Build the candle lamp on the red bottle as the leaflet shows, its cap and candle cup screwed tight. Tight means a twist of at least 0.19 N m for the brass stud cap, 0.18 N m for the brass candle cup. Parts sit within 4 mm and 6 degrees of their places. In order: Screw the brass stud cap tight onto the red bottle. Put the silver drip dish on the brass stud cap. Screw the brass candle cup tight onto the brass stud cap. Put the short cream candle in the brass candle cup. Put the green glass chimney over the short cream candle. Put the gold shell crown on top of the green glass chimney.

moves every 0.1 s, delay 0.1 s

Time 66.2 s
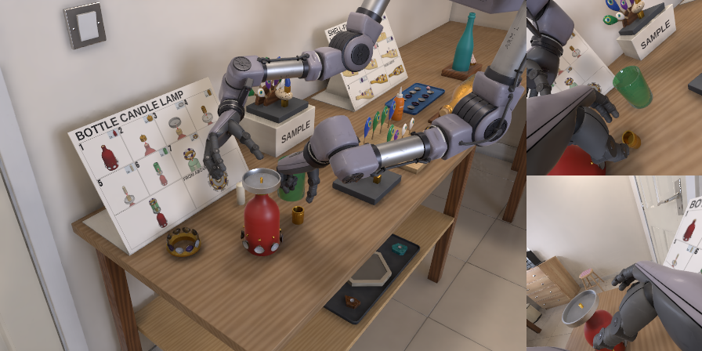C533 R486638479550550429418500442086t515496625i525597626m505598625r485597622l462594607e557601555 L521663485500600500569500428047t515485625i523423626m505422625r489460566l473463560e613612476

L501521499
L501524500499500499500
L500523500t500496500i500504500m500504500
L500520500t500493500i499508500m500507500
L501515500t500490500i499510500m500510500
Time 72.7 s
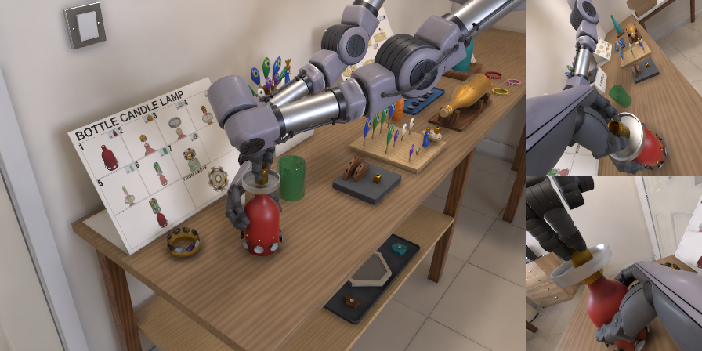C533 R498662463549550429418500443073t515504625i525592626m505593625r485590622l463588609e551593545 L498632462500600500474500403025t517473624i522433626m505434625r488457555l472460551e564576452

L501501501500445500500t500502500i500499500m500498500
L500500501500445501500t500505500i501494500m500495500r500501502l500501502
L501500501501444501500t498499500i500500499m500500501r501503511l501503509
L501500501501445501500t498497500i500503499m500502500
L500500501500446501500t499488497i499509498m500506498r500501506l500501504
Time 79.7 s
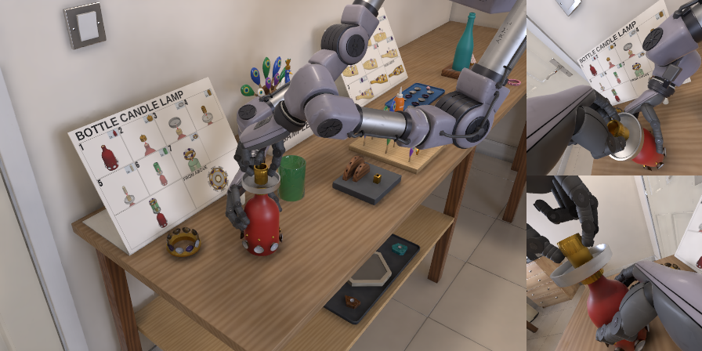C533 R498662463549550429418500443073t515504625i525592626m505593625r485590622l463588609e551593545 L498633462500600500596500471024t515473624i522433625m505433625r489460565l473462559e597605463

L500500500500502500500t501487497i500506499m500507498r500500497l500500497
L499500500500515500500t501489497m500506498r500500497
L499500500499533500500m500505498l500500498
L500500499500543500500t501489497r500500497l500500498
L499500499500544499500t500488497l500499498
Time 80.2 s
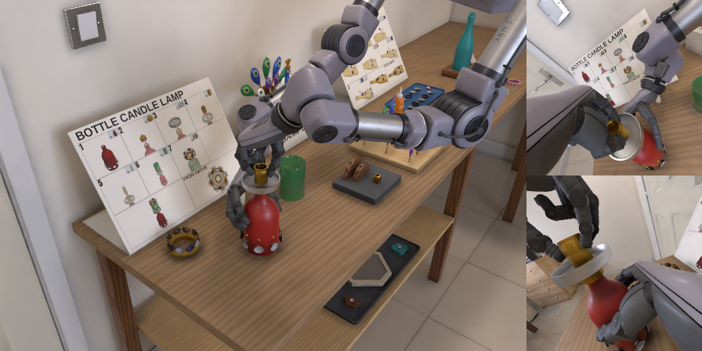C533 R498662463549550429418500443073t515504625i525592626m505593625r485590622l463588609e551593545 L498633462499600499586500450022t516472624i522435625m505435625r489460560l473462555e594603459

L499500499500545499500t500486496m500505498r500499497l500499498
L499500500500546500500l500499498
L499500500500545500500l500499498
L499500500500545500500r500499499
L498500500500546499500t500487497l500499499
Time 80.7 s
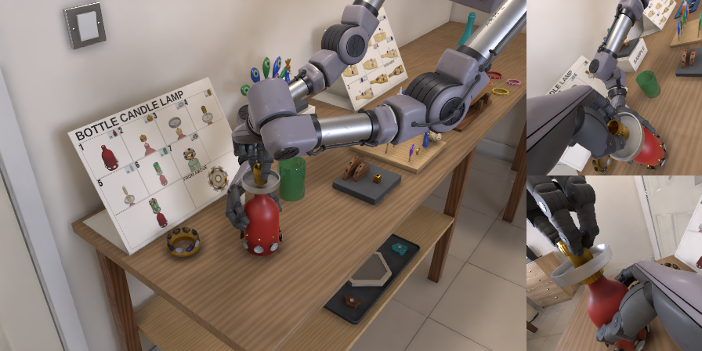C533 R498662463549550429418500443073t515504625i525592626m505593625r485590622l463588609e551593545 L498633462499600499521500402022t516472624i522434625m505435624r488459557l473461552e577590453

L498501501500544499500t500489498m500504499r500499499
L499500501500529500500t500496499i500502499m500502499r500500501
L501500501500508500500t500501500i500501500m500501500r500501501l500501500
L502501501499484500500i500499500m500499500
L501501501499463500500t499500500
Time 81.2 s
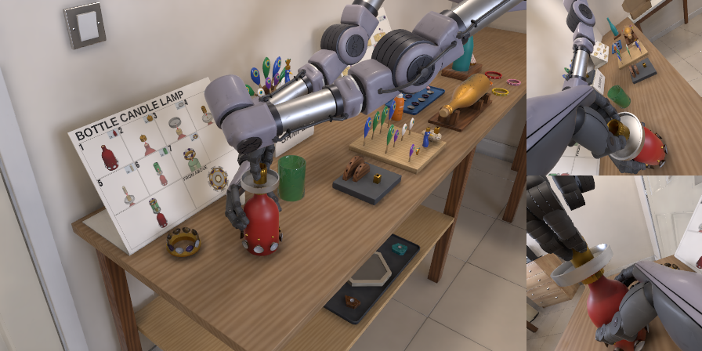C533 R497662463549550429418500443073t515504625i525592626m505593625r485590622l463588609e551593545 L498633462499600500464500407024t516473624i522433625m505434625r488458557l472460551e562572452

L502501501500451500500t499501500i500499500m500498500
L502501501501446500500t500502500i500498500m500497500
L502501501501446500500t501504499i500497500m500497500
L501501502501444500500t500501500i500500499m500499501r500500502l500500502
L501501501500444501500i500505500m500504501r500501509l500501509
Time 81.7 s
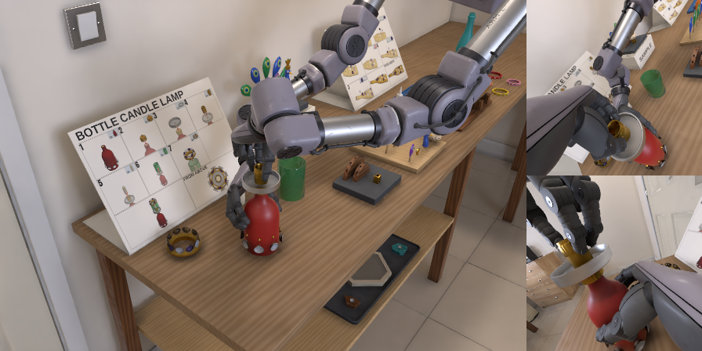C533 R498662463549550429418500443073t515504625i525592626m505593625r485590622l463588609e551593545 L498633462500600499546499411030t516476624i523430625m505431625r488459557l473461551e582595454

L501500501500445501500t499501500i500504500
L500499501501459501500i500503500m500504499l500501505
Lt500495500i500501500r500500501
L500500499499512500500t501486498i500504499m500505498r500500498l500500498
L501501500499537500500t502478494i499508497m500509496r500500497
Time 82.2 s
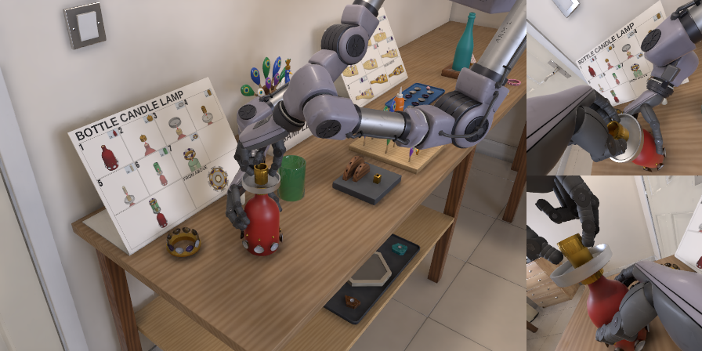C533 R498662463549550429418500443073t515504625i525592626m505593625r485590622l463588609e551593545 L498633463500600500595500469027t515476624i522435625m505435625r489460566l473462559e597605463

L500500499500551500500t502479493i499509497m500511496r500500497l500500497
L499500499500555500500t501481494r500500497
L499500499500555500500t500483495r500500497l500500498
L499500499500555500500i499507498m500509497r500500497l500500498
L499500499500554500500t499484496i500506499r500499497l500500498
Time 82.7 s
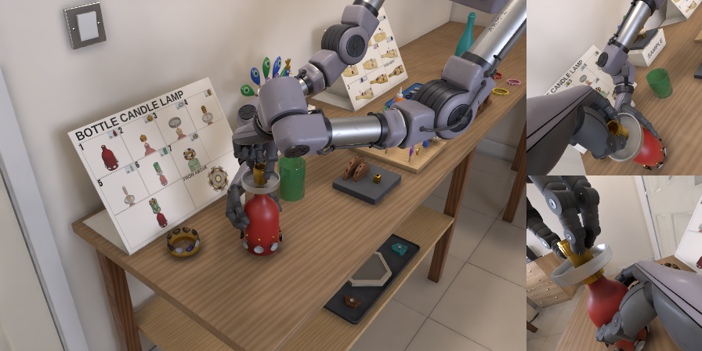C533 R498662463549550429418500443073t515504625i525592626m505593625r485590622l463588609e551593545 L498633463500600499538499408021t517472624i522436624m505436625r489460561l473462556e581594454

L499500500500551499500t499486496i500505499m500508497r500499497l500499498
L499500501500541499500t499492498i500503499m500505498r500500499l500500499
Lt500499500i500501500m500501500r500501501l500500501
L500501501500496500500t500501500i500500499m500500499r500501502
L501501500500471500500m500499500
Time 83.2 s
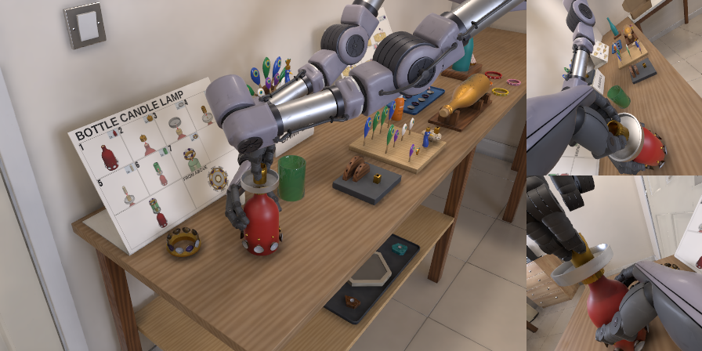C533 R497662463549550429418500443073t516504625i525592626m505593625r485590622l463588609e551593545 L498633462499600500464500407022t517473624i522436625m505435625r489460558l473462554e562572452

L501501500500454500500t500500499i500499500
L501501501500447500500t500501500m500499500
L501500501500445500500t500504500i500497500m500496500
L501500502501445500500t500504500i500497500
L501501501501444501500t498498500i500501500m500502500r500500507l500500505
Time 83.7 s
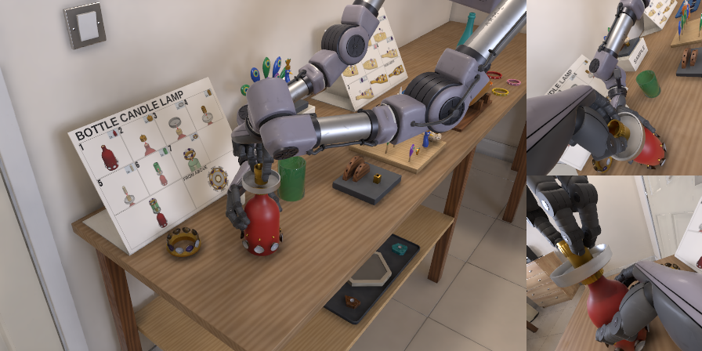C533 R498662463549550429418500443073t515504625i525592626m505593625r485590622l463588609e551593545 L498633462500600499539499408028t517475624i522433625m505433625r489460560l473462555e581593454

L500501501500444501500t498495501i500502501
L500500501500452501500t499495500i500503500m500504500
L500499501500475501500t500498500i500499500m500501500
L500499500500500501500t501489497i500504499m500504499r500500498l500500499
L500500500500527500500t502480494i499508498m500508497r500500497l500500497
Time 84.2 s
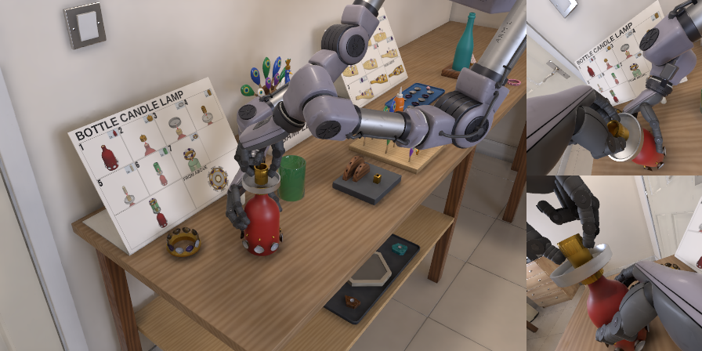C533 R498662463549550429418500443073t515504625i525592626m505593625r485590622l463588609e551593545 L498633463500600500595500468025t515474625i522434625m505434625r489460566l473462560e597605463

L500500500500546499500t502480494i499508498m500509497r500500497
L499500499500554500500i499508498m500510497r500500497l500500498
Rt502529497i500484500r500495500 L499500500500555500500t501484495i499507498m500509497r500500497l500500498
L499500500500555500500t500485496i500506499m500507498r500500497l500500498
L499499500500553499500t499486496i500505499r500500497l500500498
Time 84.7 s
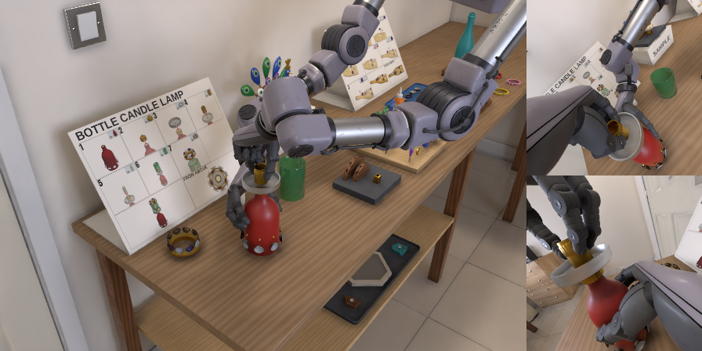C533 R498662463549550429418500443073t515504625i525592626m505593625r485590622l463588609e551593545 L498633462500600499544499410021t516472624i522436625m505436625r489460562l473462556e583595454

L499499500500551499500t499487497m500506498r500499497l500499498
L499500500500547500500t499490498i500504499m500505498
L500500501500530500500t500496499i500501499m500502499r500500501l500501500
Ri500484500r500495500 L500500501500507499500t500501500i500499500m500500499r500501502l500501501
L500500501499480499500m500499500
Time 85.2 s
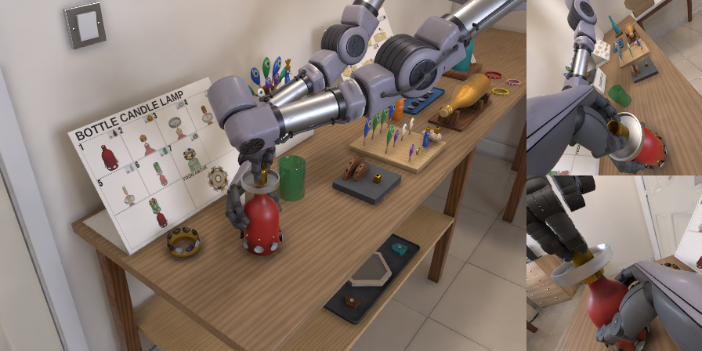C533 R497662463549550429418500443073t515504625i525592626m505592626r485590622l463588609e551593545 L498633462499600500464500407022t516472624i522435625m505435625r488459558l473462554e562573452

Rt502529498i500484500r500495500 L500500500499459500500l500500501
L502501501500449500500t500501500i500500499
L502501501501446500500t500502500i500498500m500497500
L501501501501445501500t500505499i500495500m500494500r500500502l500500501
Ri500484500r500495501 L501501501500445501500t499500500i500498501m500501500r500500506l500500505
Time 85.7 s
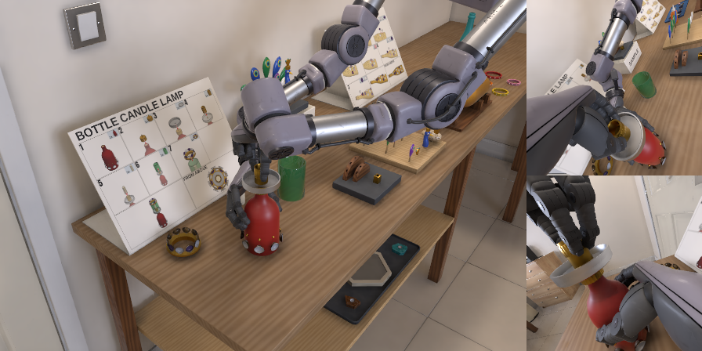C533 R498662463549550429418500443073t515504625i525591626m505592626r485590621l463588609e551593545 L498633462500600499532499405027t516475625i522433625m505434625r489460560l473462555e579592453

Ri500484500r500495501 L501501501500446500500t499500500i500503500m500505500
Ri500484500r499495500 L500500501501446501500t499500500m500505500l500500503
Ri500484500m499490499r499496500 L500500501500465501500t500501500i500505500
Ri500484500r499495500 L500500501500489501500t501494499i500501500m500502499l500500499
Ri500484500r499495500 L500500499500517500500t501484497i500504499m500506498r500499498l500500498
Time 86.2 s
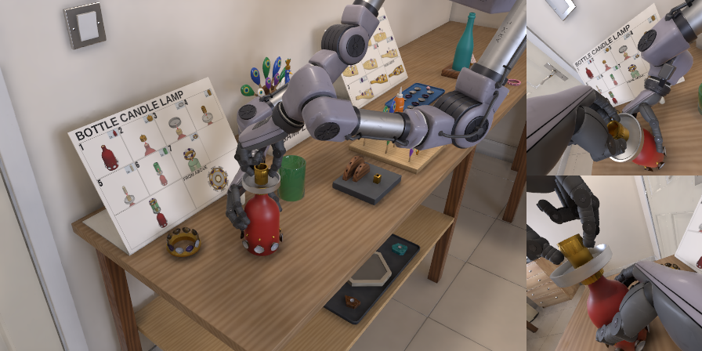C533 R498662463549550429418500443073t515504625i525592626m505593625r485590622l463588609e551593545 L498633463500600500594500467028t515477624i522434625m505435625r489460566l473462560e596605463

Ri500484500r499495500 L501501499499541499500t502480495i500506498m500508497r500500497l500500497
Ri500484500r499495500 L500500499499552500500t501486496i500505498m500507497r500500497
Ri500484500r499495500 L499500500500555500500t500486496m500508496r500500497l500500498
Ri500484500r499495500 L499500499501556500500r500500497l500500498
Ri500484500r499495500 L499500500501554500500t500484496i500506499m500508497r500500497l500500498
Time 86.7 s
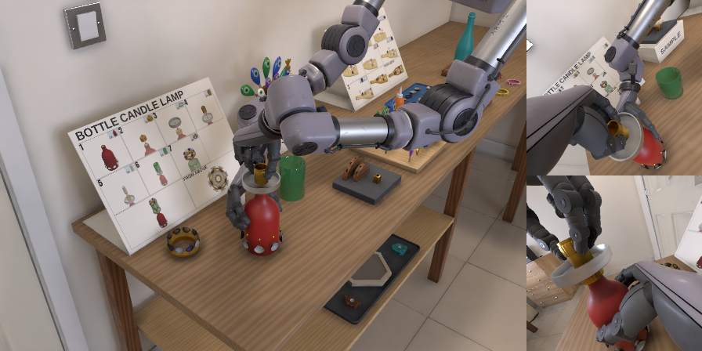C533 R498662463549550429418500443073t515504625i525591626m505592625r485590622l463588609e551593545 L498633463500600499552499414021t516472624i522436624m505436624r489460562l473462556e584596455

Ri500484500r499495500 L499500500500553499500r500499497l500500498
Ri500484500r499495500 L499500500499549499500r500499497l500499498
Ri500484500r499495500 L500499501500536500500t499492498i500503499m500504499r500500499l500500499
Ri500484500r499495500 Lt500501500i500500499m500501500r500501502l500500501
Ri500484500r499495500 L500500501500491500500m500500499
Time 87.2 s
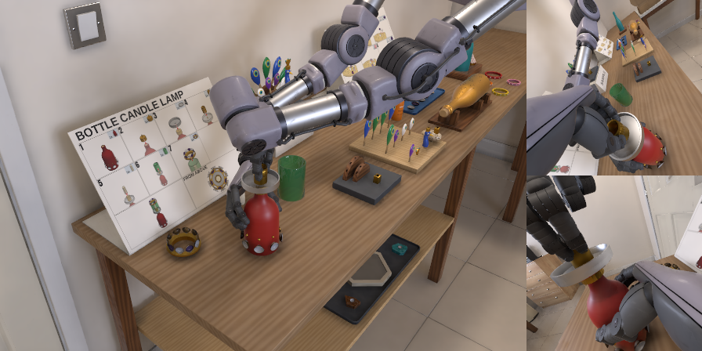C533 R497662463549550429418500443073t515504625i525591626m505592625r485590622l463588609e551593545 L498633462499600500466500406021t516471624i522435625m505435625r488459558l473462553e563574452

Ri500484500r499495500 L499500501499467500500t500501500i500499500m500499499
Ri500484500r499495501 L501501501500452500500
Ri500484500r499495501 L502501500501447500500t500501499i500499500m500498500
Ri500484500r499495500 L502501501501445500500t500502499i500497500m500497500
Ri500484500r499496500 L501501502500445500500
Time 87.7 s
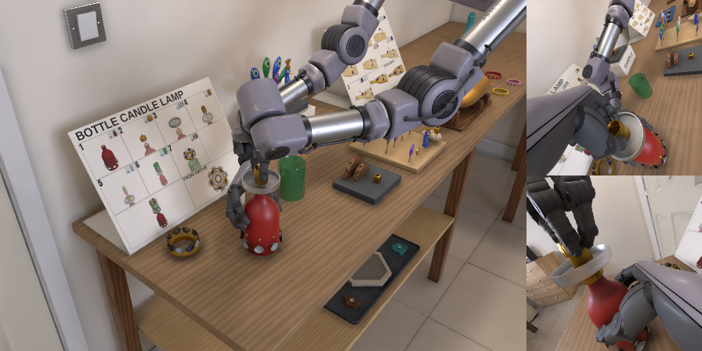C533 R498662463549550429418500443073t515504625i525591626m505592625r485590622l463588609e551593545 L498633462500600499524499403026t516474624i522433625m505434624r489460560l473462555e577590453

Ri500484500r499496500 L500501501500445500500t499498501i500501501m500502501r500500506l500500505
Ri500484500r499495500 L500501501500444501500
Ri500484500r499495500 L500500501500456502500t499497501i500504501m500503501
Ri500484500r499495500 L500499501500477501500t500497500i500502500m500501500
Ri500484500r499495500 Lt501486496i500506498m500506497r500500498l500500498
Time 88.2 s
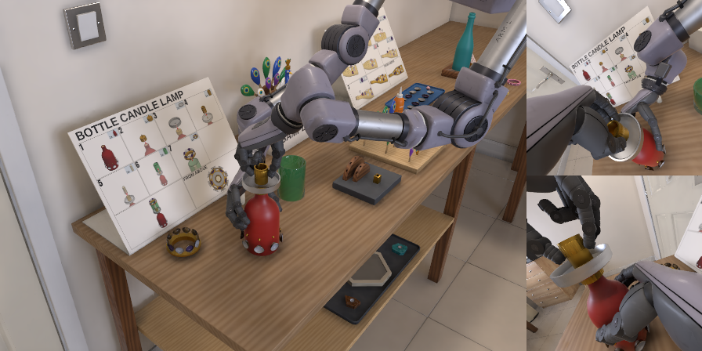C533 R498662463549550429418500443073t515504625i525592626m505593625r485590622l463588609e551593545 L498633463500600500594500465026t515474625i522433626m505434625r489460566l473462559e596605462

Ri500484500r499495500 Lt502481494i499508497m500509496r500500497
Ri500484500r499495500 Lt501488496i500504498m500505498r500500497l500500497
Ri500484500r499495500 L499500500500509500500t501490498i500504499r500500497
Ri500484500r499495500 L499500500500526500500r500500497l500500498
Ri500484500r499495500 L500500500500539500500t501489497r500500497l500500498
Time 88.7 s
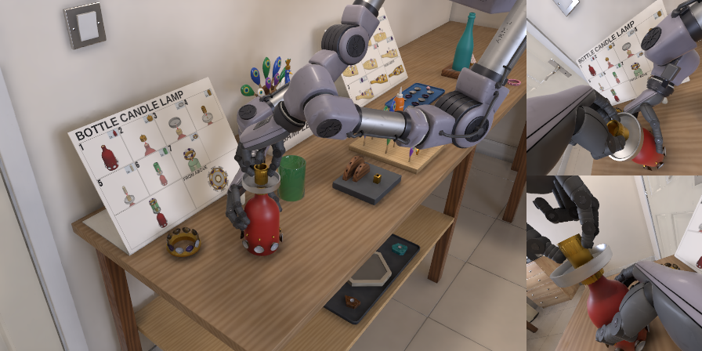C533 R498662463549550429418500443073t515504625i525591626m505592625r485590622l463588609e551593545 L498633463500600500594500466022t515472624i522435625m505435624r489460562l473462556e596605462

Ri500484500r499495500 L500500500500544500500t501487496r500499497l500500498
Ri500484500r499495501 L499500500500545500500i500505499r500499497l500499498
Ri500484500r499495501 L499500500500545500500l500499498
Ri500484500r499495500 L500500500500545499500r500499498l500499498
Ri500484500r499496500 L500500501500544499500
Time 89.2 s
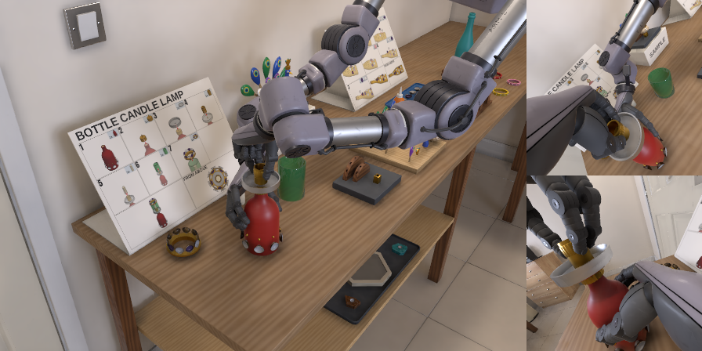C533 R497662463549550429418500443073t515504625i525591626m505592625r485590622l463588609e551593546 L498633463499600499542500409022t516472624i522435625m505435624r488459557l473461553e582594454

Rt503529497i500484500r499496500 L499500501500545499500
Rt503529498i500484501m499490500r499495500 L499500501500545499500t499488497r500499499l500499499
Ri500484501m499490500r499495500 L500500501500536500500t499493498i500503499m500503499r500499500
Ri500484500m499490500r499495500 L501500501500518500500t500499500i500501500m500501500r500500501l500500501
Ri500484500r499495500 L501500501500494499500t500501500i500499500m500499500r500501501l500501501
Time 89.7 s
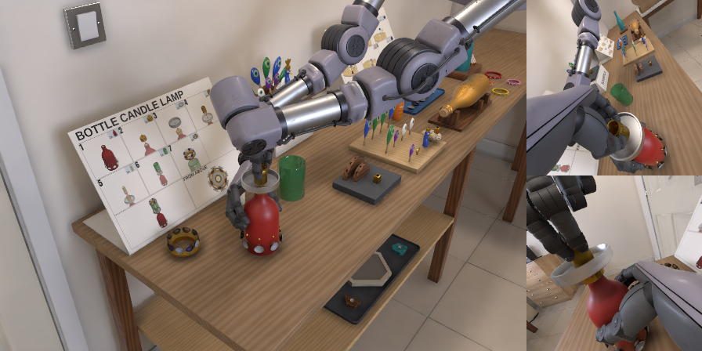C533 R497662463549550429418500443073t515504625i525591626m505592625r485590622l463588609e551593546 L498633463499600500467500406022t516472624i522435625m505435624r488457556l472460551e563574452

Ri500484500r499495500 L500500501500469499500r500501500
Ri500484500m499490499r499495500 L501501501500453500500t500500499i500499500m500498500
Ri500485500m499490499r499495500 L502501501500447500500i500499500m500498500
Ri500484500m499490499r499495500 L502501500500446500500t501502500i500496500m500496500
Ri500484500r499495500 L501501501500444501500
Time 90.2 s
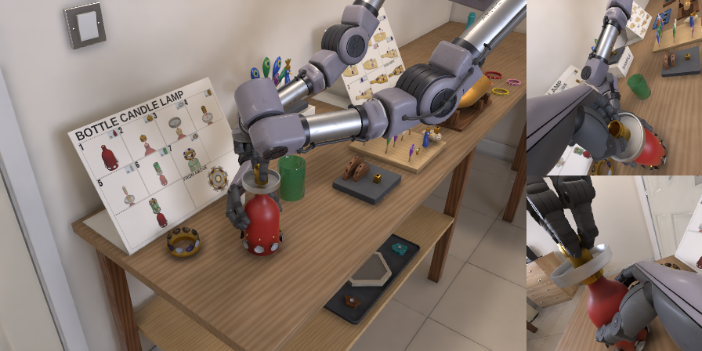C533 R498662463549550428418500443073t515504625i525591626m505592625r485590622l463588609e551593546 L498633463500600499522499402027t516475624i522433625m505433624r488458556l472461552e576589453

Ri500485500r499495500 L502501501500444501500t499501501i500503500m500502501r500502510l500502507
Ri500485500m499490500r499495500 L501501501501445501500i500504500
Ri500484500m499490500r499495500 L500500500501454501500i500504500m500504500
Ri500484500r499495500 L500500500500475501500t500493499
Ri500484500m499490499r499495500 L500500500499503500500t501484496i500505498m500506497r500499498l500499498
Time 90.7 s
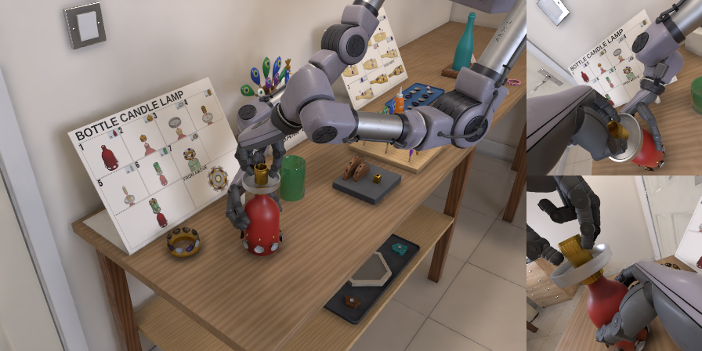C533 R498662463549550429418500443073t515504625i525592626m505593626r485590622l463588609e551593545 L498633463500600501593500463028t515477625i522435625m505433625r489460566l473463559e596605462

Ri500484500m499490499r499495501 L500501500499531500500t502477493i499509497m500510496r500500497l500500497
Ri500484500m499490499r499495501 L500501499499548500500t501486496i500506498m500507497r500500497
Ri500484500m499490499r499495500 L500500498500553500500t500488497i500504499m500506498r500500497l500500498
Ri500484500r499496500 L499500499500555500500t499485496i500505499m500507498r500500497l500500498
Ri500484500r499496500 L499500499500556500500t499483495i500506498r500500497l500500498
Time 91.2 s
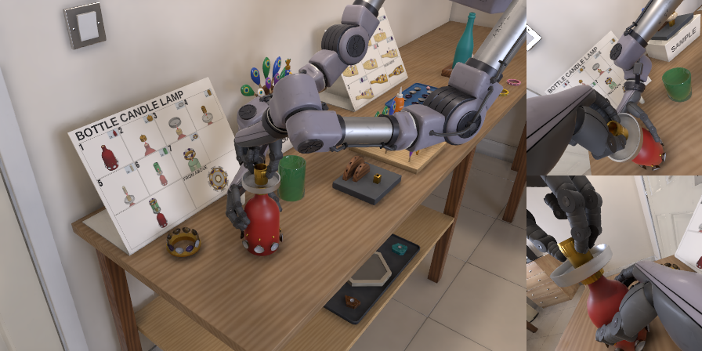C533 R498662463549550429418500443073t515504625i525592626m505593625r485590622l463588609e551593545 L499633463500600499561500421021t517472624i522437624m505435624r489460562l473463556e587598456

Ri500484500m499490500r499495500 L499500499500555499500t499484495r500499497l500499498
Ri500484500m499490500r499495500 L499500499500553499500t499485496r500499497l500499498
Ri500484500m499490500r499495500 L498500501500545500500t499490497i500504499m500505498r500500499l500500499
Ri500484500m499490499r499495500 L500500501500526500500t500497500i500501500m500502500r500501501l500501501
Rt502529498i500484500m499490499r499495500 L501500501500502499500t500501500i500499500m500499500r500501502
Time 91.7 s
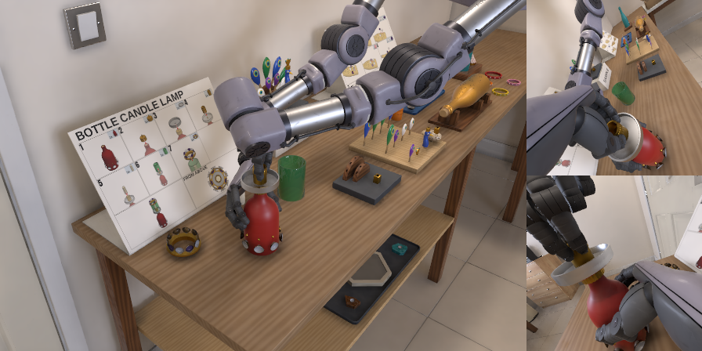C533 R497662463549550429418500443073t516504625i525592626m505593626r485590622l463588609e551593546 L498633462499600500469500405021t517471624i522436624m505435625r488459558l473462553e564575452

Ri500484500m499490499r499495500 L501501501500476499500
Ri500484500m499490499r499495500 L500501501500456500500t499500500i500499500
Ri500485500m499490499r499495500 L501501501500448500500t499500500m500499500
Ri500485500m499490500r499495500 L501501501500446500500t500502500i500497500m500496500
Ri500484500m499490500r499495500 L501501502500445501500t501502499
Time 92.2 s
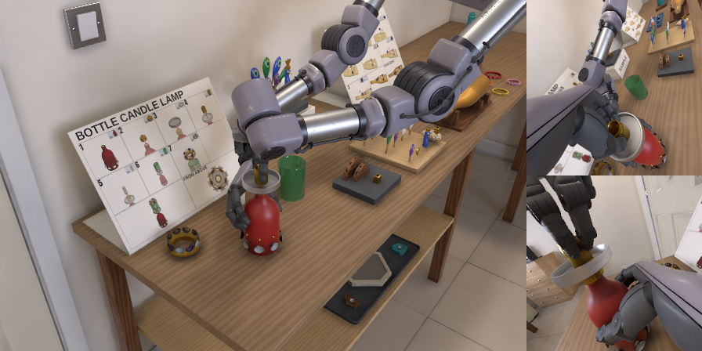C533 R498662463549550428418500443073t515504625i525591626m505592625r485590622l463588609e551593545 L498633462500600499516499401026t516474624i522434625m505433625r489460560l473463554e575588453

Ri500485500r499495500 L501500501500444501500t499500500i500499501m500502500r500500506l500500505
Ri500484500m499490499r499495500 L501500501501445501500t499500501i500502501
Ri500484500m499490499r499495500 L500500501501449501500t499501500i500503500m500504500
Ri500484500m499490499r499495501 L500500501500469501500t500495499
Ri500484500m499490499r499495501 L500500500500494501500t501484496i499507498m500507498r500500498l500499499
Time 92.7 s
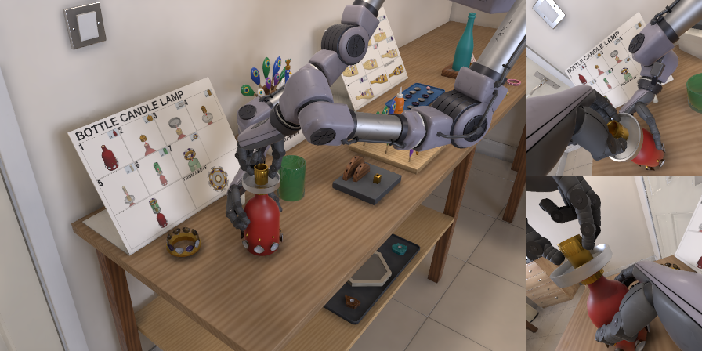C533 R498662463549550428418500443073t515504625i525591626m505592625r485590622l463588609e551593545 L498633463500600500592500460028t516476625i522433625m505434625r489460565l473463559e596604461

Ri500484500m499490499r499495500 L500501499499523500500t502475493i499511497m500511496r500500497l500500497
Ri500484500m499490499r499496500 L500500499499544499500t502476492i499511497m500512495r500500497
Ri500484500r499496500 L499500499500553500500t501478493i499509497r500500497l500500498
Ri500484500r499495500 L499500499500555500500t500481494i499508498m500511496r500500497l500500498
Ri500484500r499495500 L499500499500556500500t499483495i500507498m500509497r500500497l500500498
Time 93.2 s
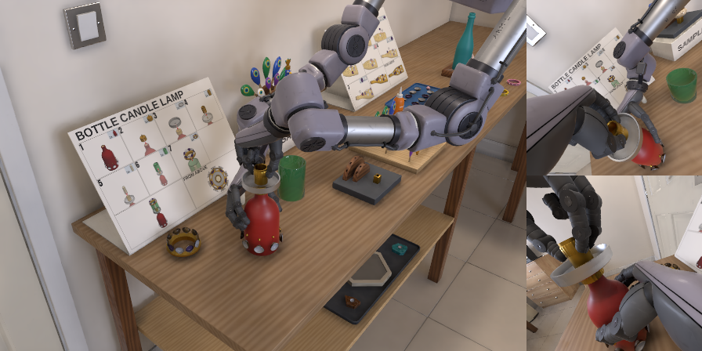C533 R498662463549550429418500443073t515504625i525592626m505593625r485590622l463588609e551593545 L499633463500600499566500425020t517471624i522437624m505435625r489460562l473462556e588599456

Ri500484500r499495500 L499500499500555500500t499485495i500505498m500508497r500499497l500500498
Ri500484500r499495500 L499500500500552499500t499487497i500504499m500506498r500499497l500499498
Rt501528497i500484500r499495500 L499500500500549499500t499490497i500503499m500505498
Ri500484501m499490500r499495500 L499500501500533499500t499496499i500502500m500502499r500500501l500501500
Ri500484500m499490500r499495500 L500500501500510500500t500501500i500501500m500501500r500501502l500501501
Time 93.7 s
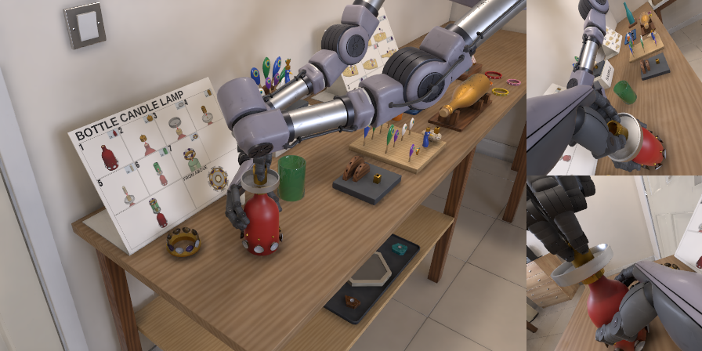C533 R497662463549550429418500443073t516504625i525592626m505593625r485590622l463588609e551593545 L498633462499600500473499404021t517471624i522436625m505434625r488459557l473462553e565576452

Ri501484500m499490500r499495500 L501501501500483500500i500500499m500500499
Ri501484500m499490500r499495500 L500501501500461500500i500499500m500499500
Ri501484500m499490499r499495500 L501501501500449500500t499500500m500499500
Rt502529498i501485500m499490499r499495501 L501501501500446500500t500501500i500499500m500497500
Ri501485500m499490499r499495501 L501501501501444500500t500504500i500496500m500495500r500500501l500500502
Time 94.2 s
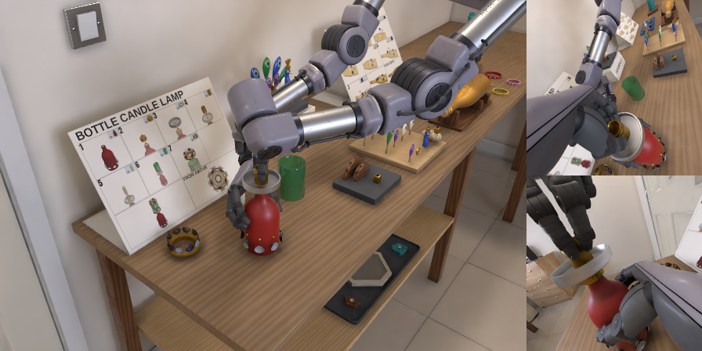C533 R498662463549550429418500443073t515504625i525591626m505592625r485590622l463588609e551593545 L498633462500600499510499400026t516474624i522434625m505433625r489460559l473462554e574587452

Ri501485500m499490500r499495500 L500500502501444501500t499501500i500498500m500500501r500500507l500500506
Ri501485500m499490500r499496500 L500500501500445501500i500503500m500504500
Ri501485500m499490500r499496500 L500500501500446501500t499500500i500503500m500505500
Ri501485500m499490499r499495500 L500500501500462501500i500503500m500504500
Rt503529498i501485500m499490499r499495500 L500500501500486501500t500492499m500503499l500500499
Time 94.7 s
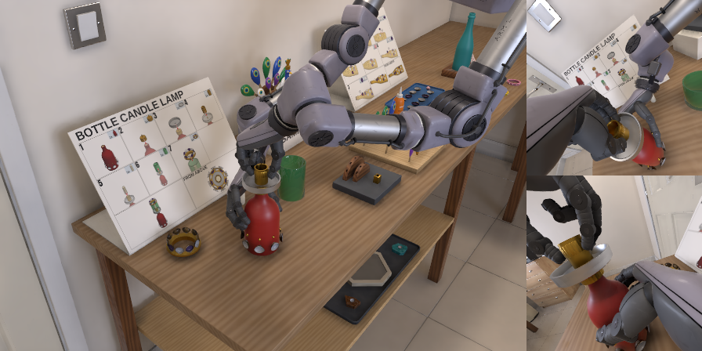C533 R498662463549550429418500443073t515504625i525591626m505592626r485590622l463588609e551593545 L498633463500600500590500457027t515476624i522434625m505434625r489460566l473463560e595604461

Ri501484500m499490499r499495500 L500500500500515500500t501482496i500506499m500507497r500500497l500500498
Ri501484500m499490499r499495500 L501501499500539499500t502476492i499509497m500510495l500500497
Ri501484500m499490499r499495500 L500500498500552500500t501481494i499507498r500500497
R500500500i501484500m499490500r499495500 L499500499500555500500t501481494i499508497m500511496r500500497l500500498
Ri501484500m499490500r499495500 L499499499500555500500t500483495i499508498l500500498
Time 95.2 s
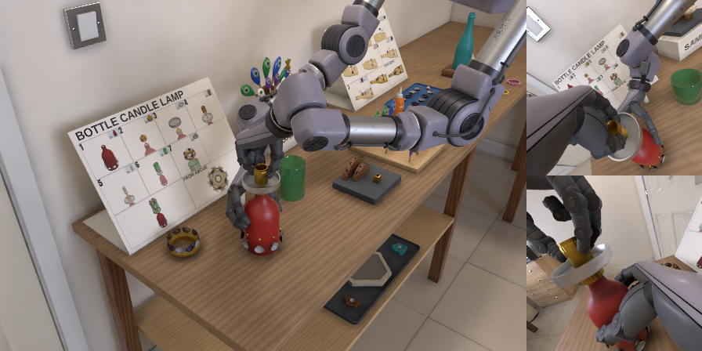C533 R498662463549550429418500443073t515504625i525591626m505592625r485590622l463588609e551593545 L499633463500600500570500428021t516471624i522436625m505435624r489460563l473462557e589600457

Ri501484500m499490500r499495500 L498499500500556500500t500484495i500507498m500509497r500500497l500500498
Ri501484500m499490499r499495500 L498500500500554500500t499485496i500506498r500499497l500500498
Ri501484500m499490499r499495500 L498500500500551500500t499487497i500505499m500508498l500499498
Ri501484500m499490499r499495500 L500499501500539499500t499493499i500503500m500504499r500500499l500500499
Ri501484501m499490500r499495500 Lt500500499i500501500m500501500r500501502l500500501
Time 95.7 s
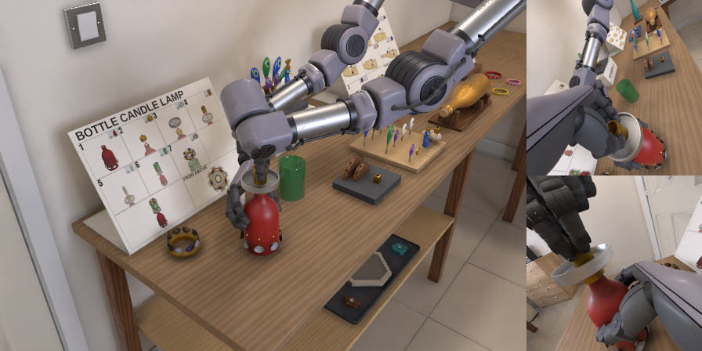C533 R497662463549550429418500443073t515504625i525591626m505592625r485590622l463588609e551593545 L498633462499600500478500403021t516471624i522436625m505435625r488459558l473462554e566578452

Ri501485501m499490500r499495501 L501501501500491500500t500500499i500500499m500500499
Ri501485500m499490500r499495501 L500501500500467500500t500500499i500499499m500499499
Ri501484500m499490499r499495500 L501501501500452500500i500499500m500499500
Rt502529498i501484500m499490499r499496500 L500500501500447500500t500501500i500499500m500498500
Ri501485500m499490499r499496500 L501500501500446500500t500503500i500496500m500496500
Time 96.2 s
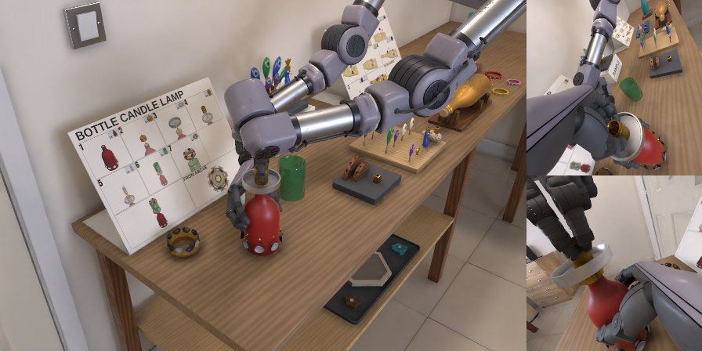C533 R498662463549550429418500443073t515504625i525591626m505592626r485590622l463588609e551593545 L498633462500600499505499400025t516474624i522434625m505434625r489460560l473462555e572586452

Ri501485500m499490499r499495500 L501500502500445500500t500503500m500496500
Ri501485500m499491500r499495500 L501501501500444501500t499502501i500502501m500503501r500500506l500500505
Ri501485500m499490500r499495500 L500501501501444501500t499501501i500502501m500504501
Ri501485500m499490499r499495500 L500500501501456501500i500503500m500505500
Ri501485500m499490499r499495500 L499499501500476501500t500494499m500502499
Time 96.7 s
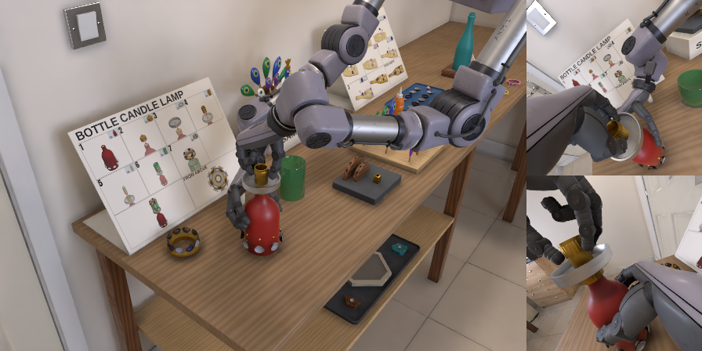C533 R498662463549550429418500443073t515504625i525591626m505592626r485590622l463588609e551593545 L498633463500600500587499451030t516477624i522433625m505433626r489460565l473462559e594603460

Ri501485500m499490499r499495500 Lt501483496i499507498m500507497r500500498l500500498
Ri501484500m499490499r499495500 Lt502474492i499511497m500511495r500500497
Ri501485500m499490499r499495500 Lt501481494i499509497m500509496r500500497l500500497
Rt503529498i501485500m499490500r499495500 L500500500500511500500t501482495i499509498m500510496r500500497
Ri501485500m499490500r499495500 L500500500500532500500t501483495i499508498r500500497l500500498
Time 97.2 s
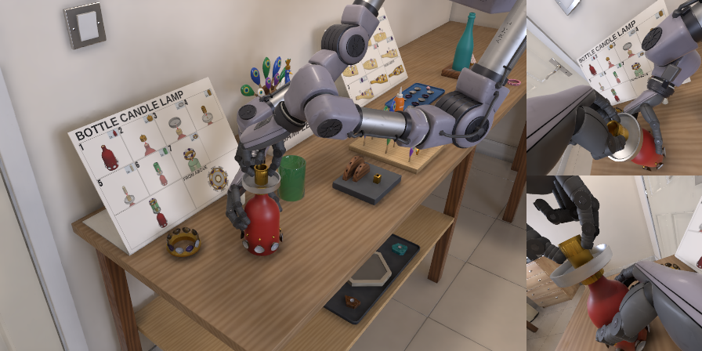C533 R498662463549550429418500443073t515504625i525591626m505592625r485590622l463588609e551593545 L498633463500600500596500471021t516471623i522436624m505435625r489460563l473462557e597606463

Ri501484500m499490499r499495500 L500501499499549500500t501484495i499507498m500509497r500500497l500500498
Ri501484500m499490499r499495500 L500501499500555500500r500500497l500500498
Ri501485500m499490499r499495500 L500500499500555499500t500485496i500505498m500508497r500499497l500499498
Ri501485500m499490500r499495500 L500500499500555499500t500486497i500505499m500507498l500499498
Ri501485500m499490500r499495501 L499500499500557500500t500487497i500505499r500499498l500499498
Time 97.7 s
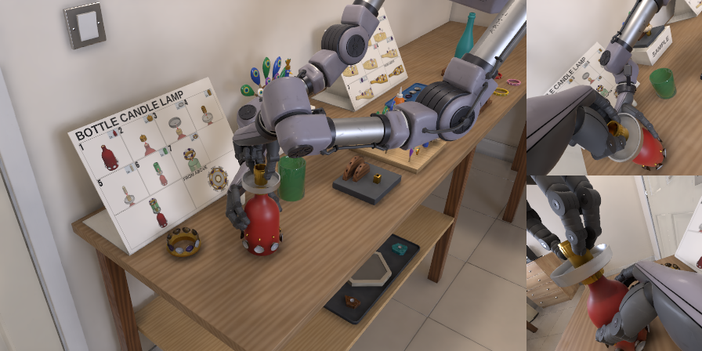C533 R498662463549550429418500443073t515504625i525591626m505592625r485590622l463588609e551593545 L499633463500600499544499410021t516472624i522437624m505436625r489460558l473462554e583595454

Ri501484500m499490499r499495501 L499501500500555500500m500506498r500499499l500499498
Ri501484500m499490499r499495500 L500501501500545499500t499493498i500503499m500504498l500500499
Ri501484500m499490499r498496500 L501500501500522499500t499499500i500501500m500501500r500500501l500500501
Ri501485500m499490499r498496500 L501501501500497499500t500501500i500499500m500499500r500501501
Ri501485500m499491499r498496500 L501501500500470500500
